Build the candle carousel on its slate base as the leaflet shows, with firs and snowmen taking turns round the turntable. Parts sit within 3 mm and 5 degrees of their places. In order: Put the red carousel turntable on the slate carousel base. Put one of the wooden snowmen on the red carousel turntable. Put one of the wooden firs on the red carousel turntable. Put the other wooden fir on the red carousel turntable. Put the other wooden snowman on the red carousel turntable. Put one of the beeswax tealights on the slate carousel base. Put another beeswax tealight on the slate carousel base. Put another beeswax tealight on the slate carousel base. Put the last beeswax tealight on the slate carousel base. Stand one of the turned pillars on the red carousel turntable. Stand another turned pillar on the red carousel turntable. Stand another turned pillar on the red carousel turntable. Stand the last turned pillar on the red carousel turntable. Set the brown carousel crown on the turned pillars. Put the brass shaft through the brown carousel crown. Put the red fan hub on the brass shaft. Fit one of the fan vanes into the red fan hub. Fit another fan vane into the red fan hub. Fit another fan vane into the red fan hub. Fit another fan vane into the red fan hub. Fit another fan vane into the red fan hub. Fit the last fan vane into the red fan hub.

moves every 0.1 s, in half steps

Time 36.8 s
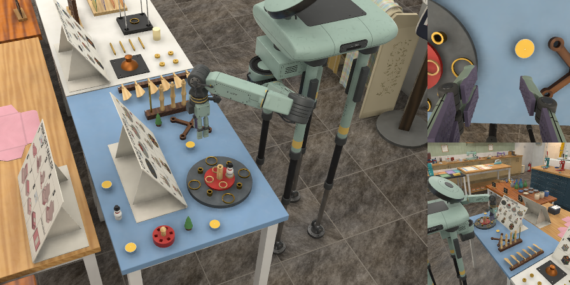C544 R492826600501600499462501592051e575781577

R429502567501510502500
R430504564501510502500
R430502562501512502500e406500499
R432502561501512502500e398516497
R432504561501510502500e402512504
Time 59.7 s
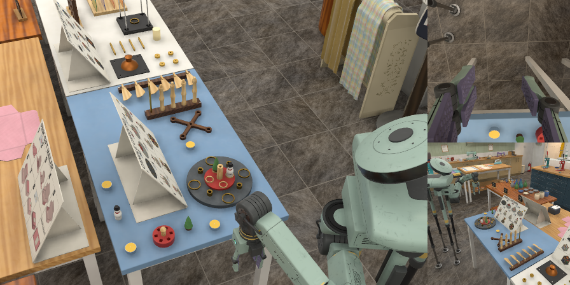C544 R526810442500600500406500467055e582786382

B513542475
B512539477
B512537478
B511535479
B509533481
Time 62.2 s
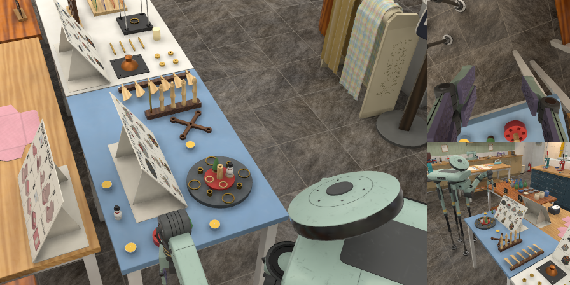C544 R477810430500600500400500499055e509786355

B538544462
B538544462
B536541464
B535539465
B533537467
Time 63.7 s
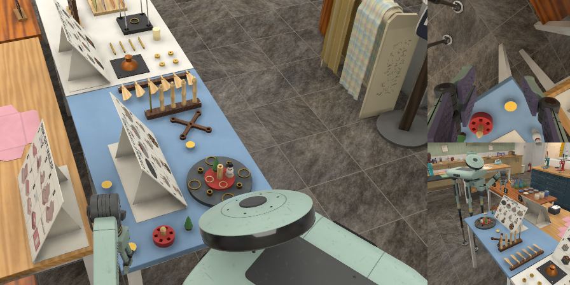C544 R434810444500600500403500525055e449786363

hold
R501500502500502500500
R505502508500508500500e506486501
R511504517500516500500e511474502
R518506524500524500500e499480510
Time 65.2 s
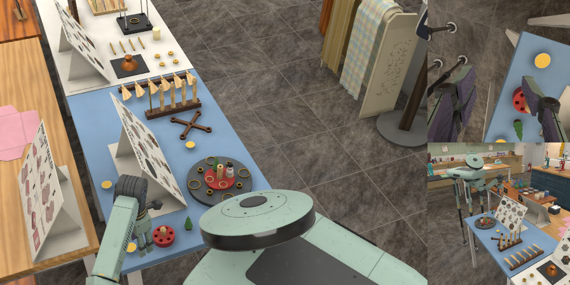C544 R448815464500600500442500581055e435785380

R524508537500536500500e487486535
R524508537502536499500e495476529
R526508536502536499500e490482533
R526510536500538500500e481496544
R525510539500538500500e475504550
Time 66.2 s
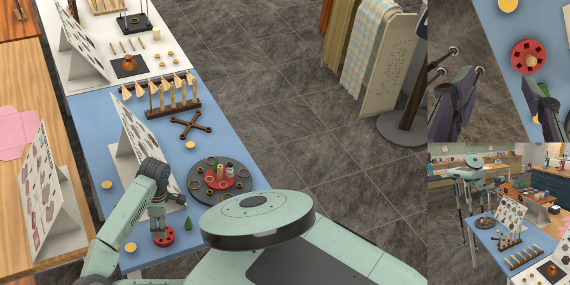C544 R462820483500600500504500600055e426783404

R527512535500536500500
R528512536500536500500
R528512536502536499500
R527512535502536499500
R526514533500536500500
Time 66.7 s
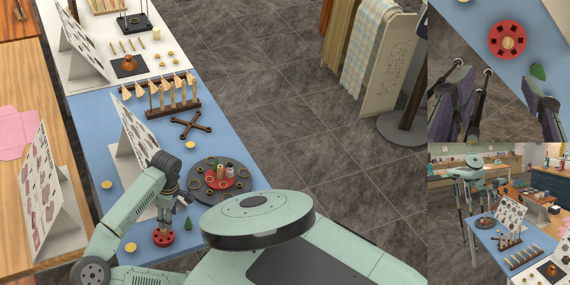C544 R469823492500600500536500593055e422786419

R528514532500536500500
R529512534502536499500
R529512534502536499500
R529512534500536500500e502504551
R529512534501536502500
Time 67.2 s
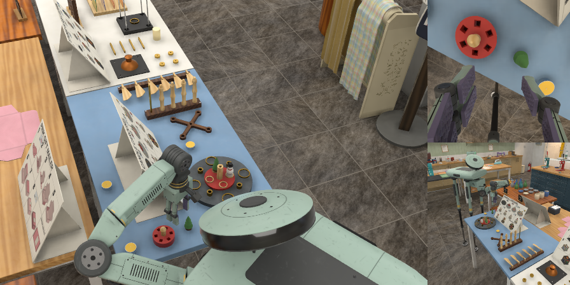C544 R476826500501600500562500578055e422788433

R526512533501536502500
R525512531502534499500
R523510528502528499500
R517508520500522500500e505498526
R511506514500516500500e506488513
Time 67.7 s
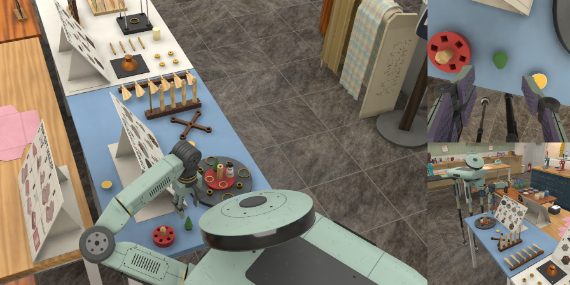C544 R483829508500600500583500556055e423790444

R505504508e504490502
hold
hold
hold
R500506500500502500491
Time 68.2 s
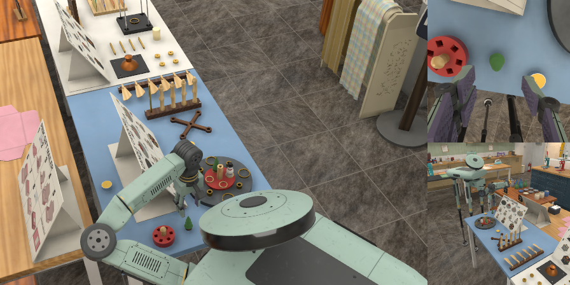C544 R483830510500600500585500553055e424788445

R499514498
R499522498500500500500
R497526499
R497530499
R496532498
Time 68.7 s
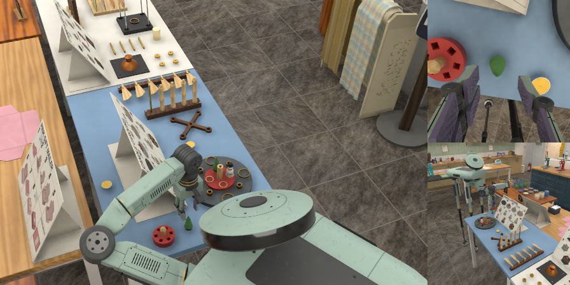C544 R483835509500600500585500553046e423791444

R497532499
R498530501
R501530502
R502528499
R500528500
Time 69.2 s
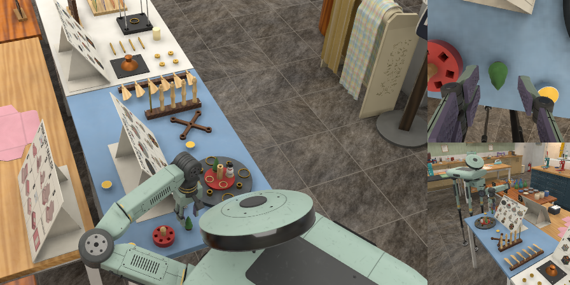C544 R483843509500600500585500553046e421795444

R499528498
R500528500
R500524500
R500518500
R500514500
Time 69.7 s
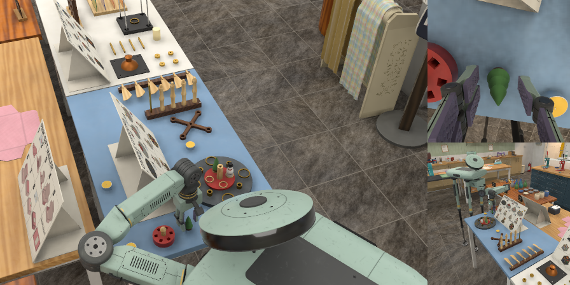C544 R483850509500600500585500553046e421798444

R500508500
hold
hold
R500500500500500500471
hold
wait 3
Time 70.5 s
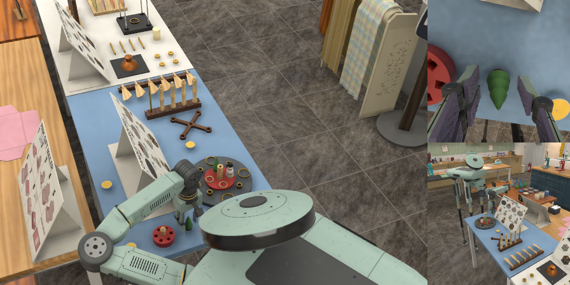C544 R483851509500600500585500553043e421799444

hold
hold
hold
hold
hold
R500500500500500500494
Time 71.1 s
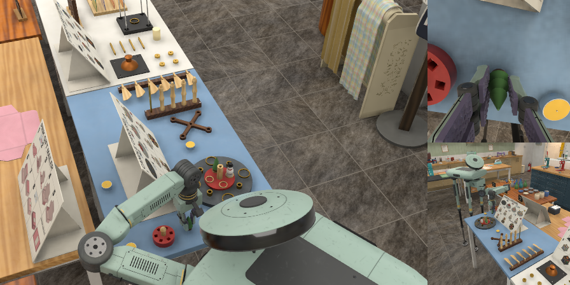C544 R483851509500600500585500553022e421799444

hold
hold
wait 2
R502488499
R502474496
R501462497
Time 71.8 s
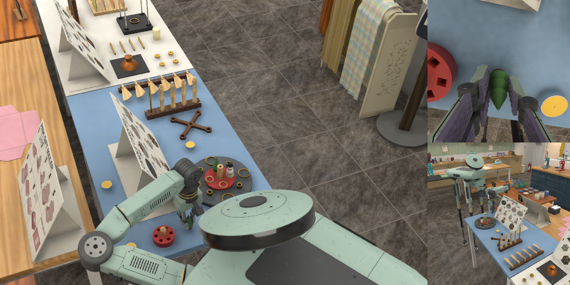C544 R483849509500600500585500553022e421798444

R500456500
R505452504500500500500
R513452508
R524456515
R537464524
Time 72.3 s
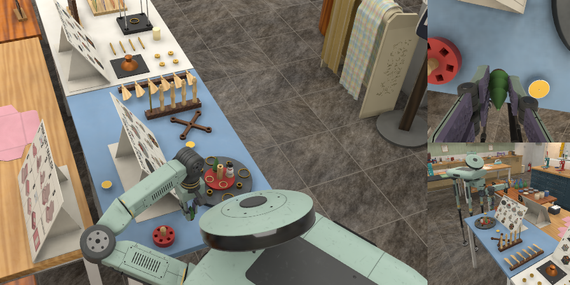C544 R485836510500600500585500553022e423791447

R546474534
R552480543
R550490551
R546496556
R545500562
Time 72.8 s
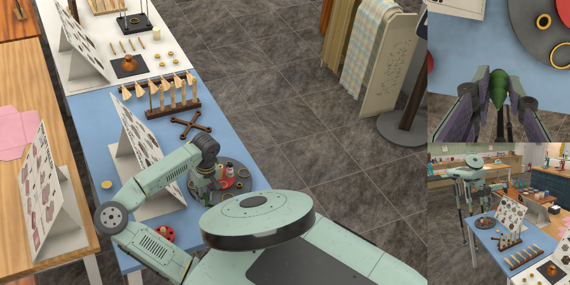C544 R498832522500600500585500553022e431786463

R546502563
R544502564
R543502563
R539504560
R537506557
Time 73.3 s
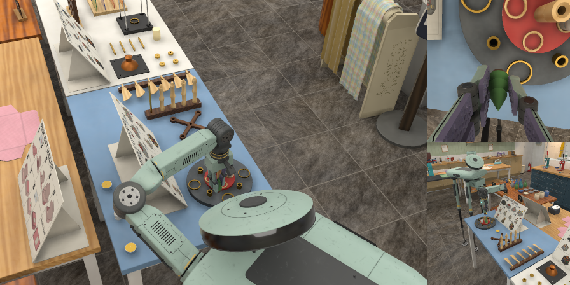C544 R508832537500600500585500553022e443785479

R530510550
R520512542
R513518535
R506520527
R504522521
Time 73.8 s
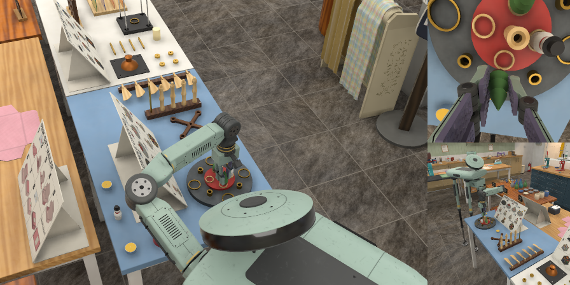C544 R515836549500600500585500553022e449787487

R501518516
R500516512
R501510509
R502506506
hold
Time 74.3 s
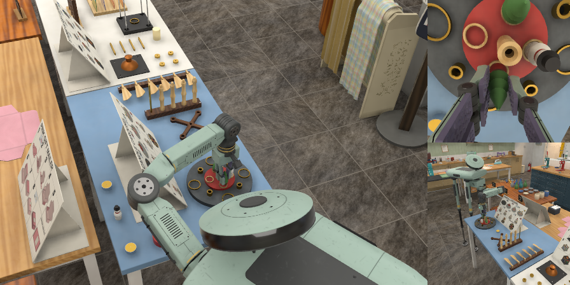C544 R515840552500600500585500553022e450789489

hold
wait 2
R498502501
R498506501
R497506502
R498506501
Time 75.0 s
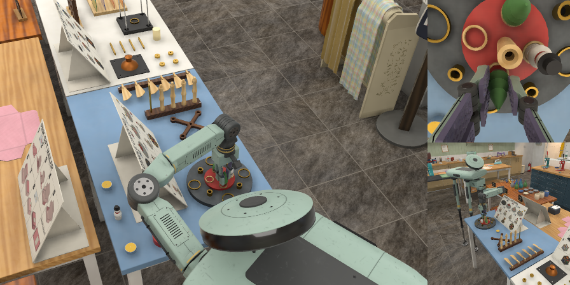C544 R515841552500600500585500553022e450789489

R498506501
R500508500
R500506500
R499506498
R499506498
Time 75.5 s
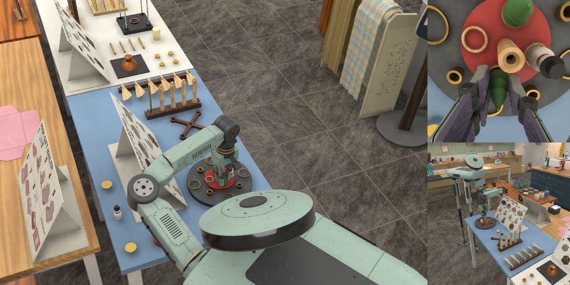C544 R514842552500600500585500553022e450790489

R500508500
R500506500
R500508500
R500506500
R500500500
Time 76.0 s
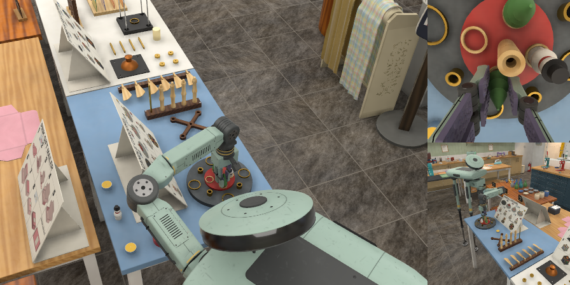C544 R514844552500600500585500553022e450791489

hold
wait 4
R500500500500500500522
hold
hold
hold
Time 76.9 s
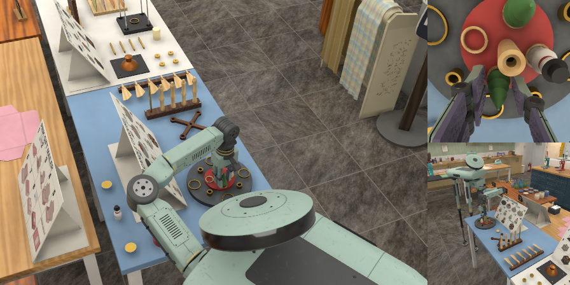C544 R514844552500600500585500553032e450791489

hold
hold
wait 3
R500492500
R502482499
R502470499
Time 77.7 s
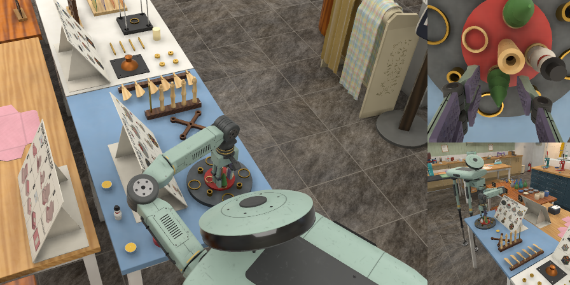C544 R514842552500600500585500553044e450790489

R502464499
R502458499
R501456497
R501458497
R501462497
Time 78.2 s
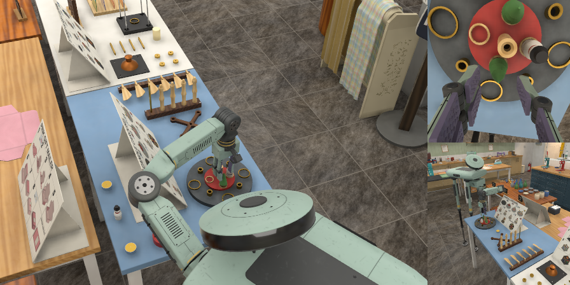C544 R515833552500600500585500553044e451785488

R501470497
R499478498
R500488500
R500496500
hold
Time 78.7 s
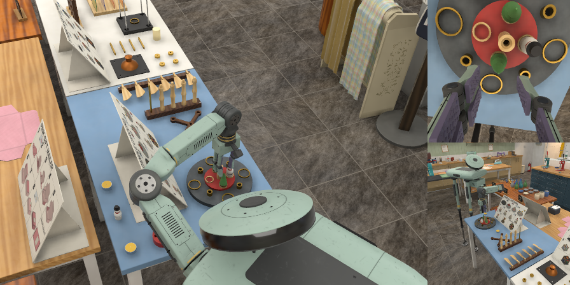C544 R515827551500600500585500553044e452783488

hold
R489500483500498500511
R478500462
R466500443500496500500
R458502432498494501500
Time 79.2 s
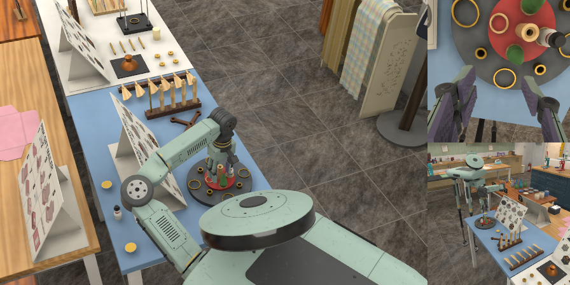C544 R509827543500600501584500555055e447783483

R456502424498494501500
R453502421500494500500
R453504416499494498500
R453506416497494499500
R452504419497494499500
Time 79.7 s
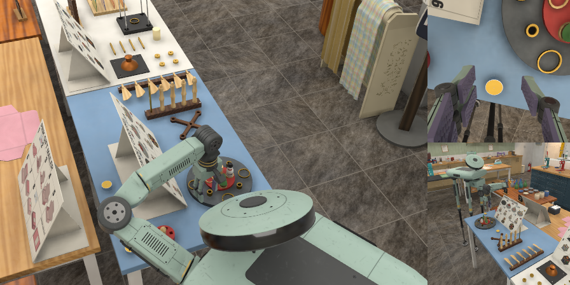C544 R497828522500600501581499559055e433784464

R452502422498494501500
R448500417498494501500
R450498416497494499500
R451498417497494499500
R448498419497492499500e477512398
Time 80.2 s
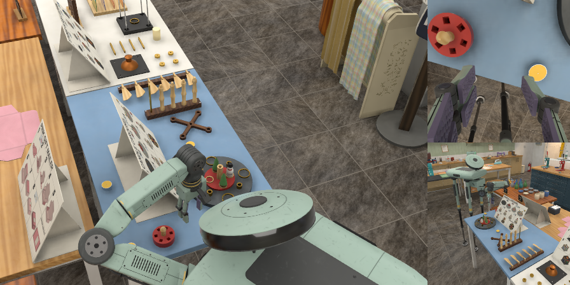C544 R484827501500600501577499563055e423788441

R445500426497492499500e489494388
R439500435498492501500e498494387
R431502449498494501500e503502398
R425502461498494501500e510496405
R419502471497492499500e512500419
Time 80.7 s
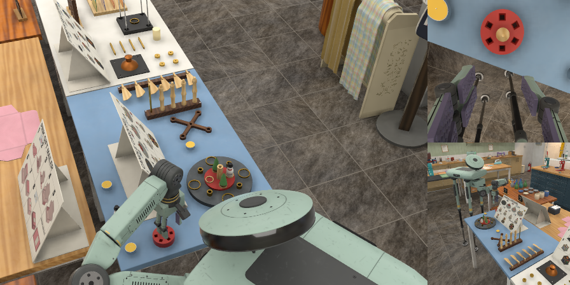C544 R467828487500600501573500568055e422788413

R417502475498490501500e516496425
R418504477500492500500e519492430
R420502476500492500500e518496439
R425502477500492500500
R427504483499492503500
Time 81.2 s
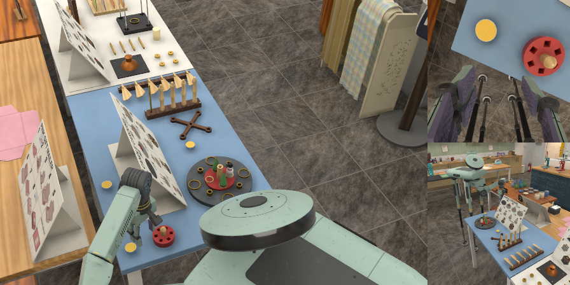C544 R446829481501600500568499574055e426789396

R436504496499494503500e510494482
R447504513499496503500e511472495
R460506531500496500500e504472517
R471508543
R474510552501498502500
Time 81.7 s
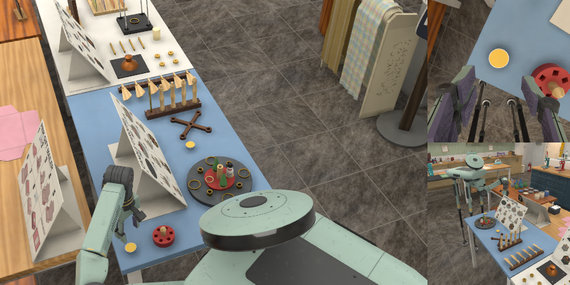C544 R435830487501600500565500576055e426786398

R477508553
R477506553501498502500
R475508554
R476508556
R478508555501498502500
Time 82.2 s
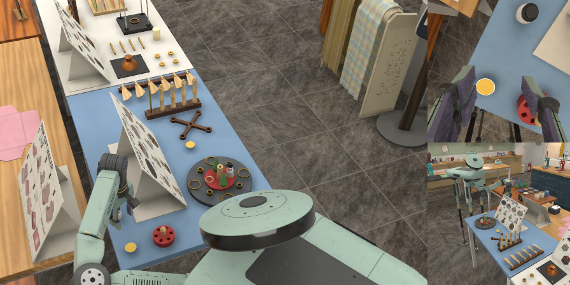C544 R429832501500600500564500577055e423786411

R477508553
R475506550
R475504547500498500500
R482502542
R487504535
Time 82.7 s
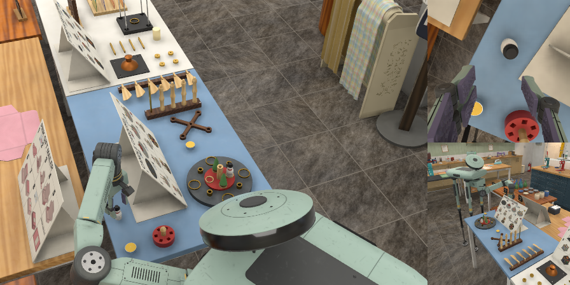C544 R423833514500600499563500578055e422787424

R489504524
R493502512
hold
hold
hold
R499504506500500500495
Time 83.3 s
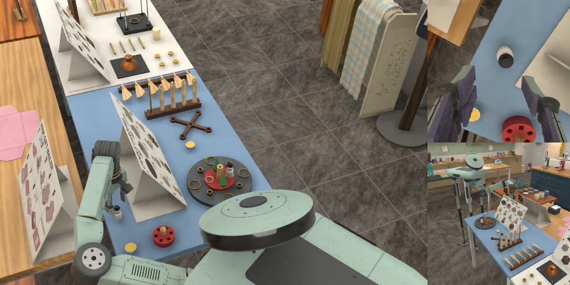C544 R422834516500600500563500578055e422787427

R497510509
R495514515
R494518516
R495520515501500502500
R497524514
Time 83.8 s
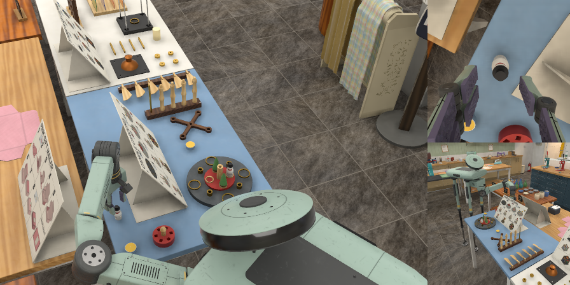C544 R421838519500600500563500578050e421789430

R498528508
R500530504
R500530500
R500530500
R500530500
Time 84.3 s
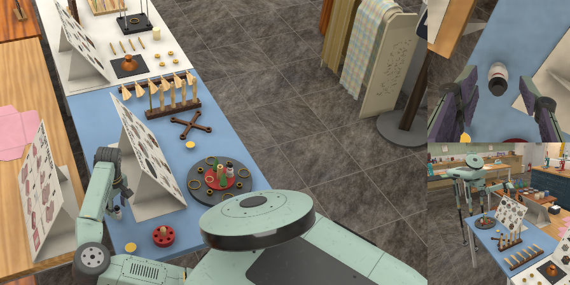C544 R421845520499600500563500578050e420793430

R500530500
R500526500
R500522500
R500518500
R500514500
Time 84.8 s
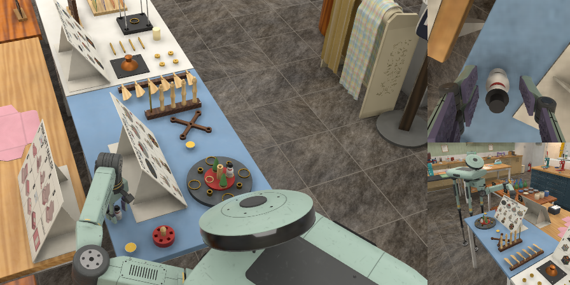C544 R421852520499600500563500578050e419796430

hold
hold
hold
R500500500500500500470
hold
hold
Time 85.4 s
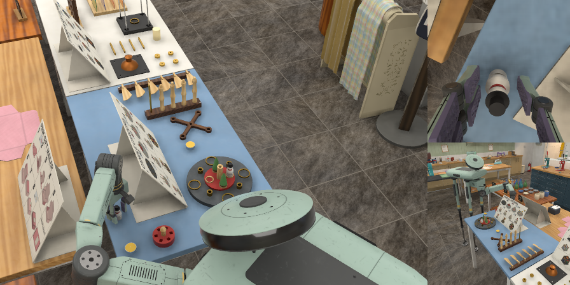C544 R421853520499600500563500578041e419796430

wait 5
R500500500500500500494
hold
hold
hold
hold
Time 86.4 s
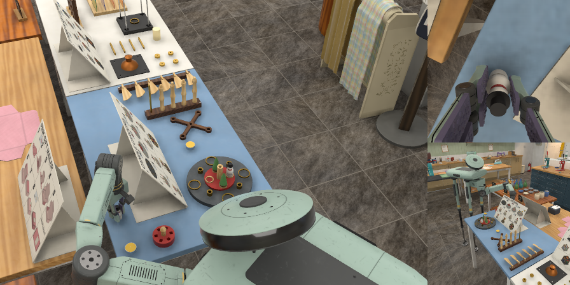C544 R421853520499600500563500578024e419796430

R499488498
R499476498
R501462497
R502458496
R503456493
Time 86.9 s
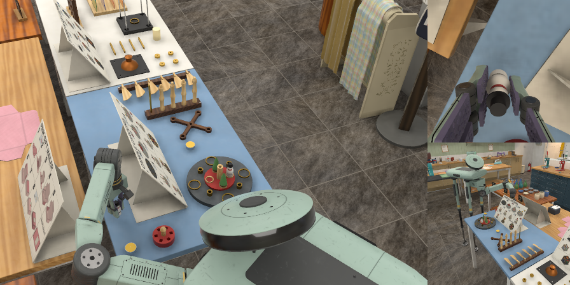C544 R421846520499600500563500578024e420793430

R503456491501500497500
R508460483
R512464471
R519474456500498500500
R524480444
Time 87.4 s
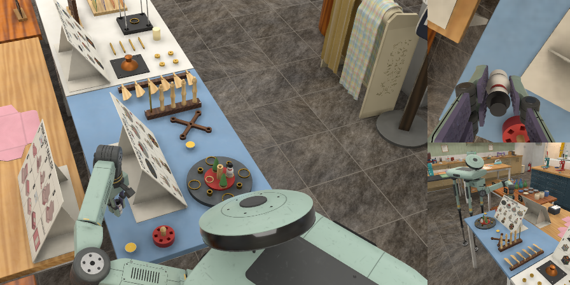C544 R424836514500600501563499578024e421789424

R528484437e509484440
R529484434497498499500
R531486434
R533488433499498498500
R534488431
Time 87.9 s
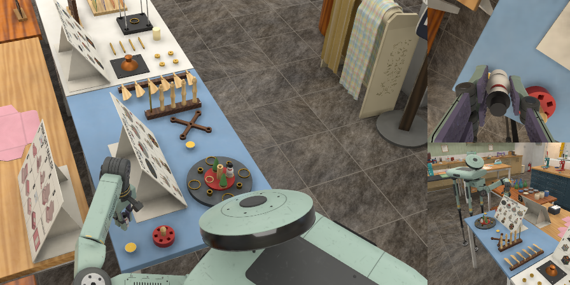C544 R432832495500600501561499579024e424786407

R534488431499498498500
R534488438499496498500
R537488447499496498500
R548490467499492498500
R560494490499488498500e512474497
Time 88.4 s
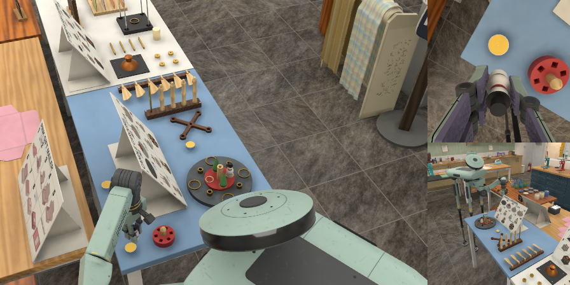C544 R443829482500600501557499582024e428785394

R571496514499482498500
R578494528499478498500e494478547
R580494536499478498500e484490563
R580494539500478500500e480498572
R581494541502478499500e485494576
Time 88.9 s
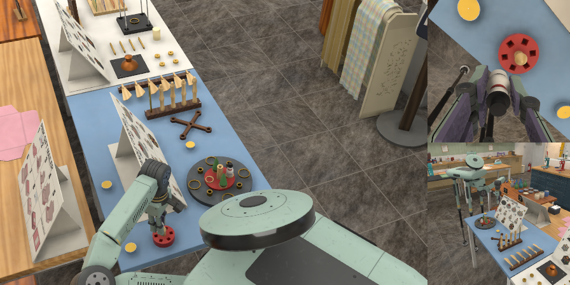C544 R463828490500600500541500591024e427779406

R584496541502476499500e489496586
R578496543499478498500e493494588
R573496546499480498500e494500594
R559496555502480499500e499504594
R545498562502482499500e500514593
